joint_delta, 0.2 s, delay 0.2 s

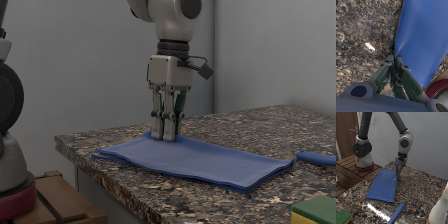R joints 76 12 131 -2 46 -98, 271 -440 28, -7 14 -99, -39 91 16, 5. Camera -669 65 308, 86 -46 -22, -48 -88 -1

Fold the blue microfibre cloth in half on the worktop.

R500501500500501505522
